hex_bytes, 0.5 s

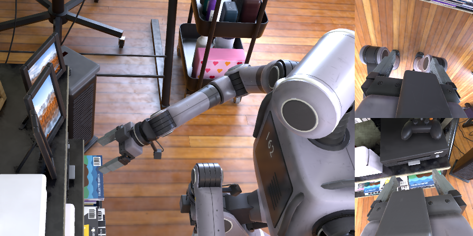R -30 1353 1089, -74 67 -8, -11 0 99, 94. L 217 1281 827, 0 100 0, -11 0 99, 94. Camera 1460, 10 73 68, 99 -14 0

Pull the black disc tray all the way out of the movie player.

7D2806A2280783B807000800800800800800800000
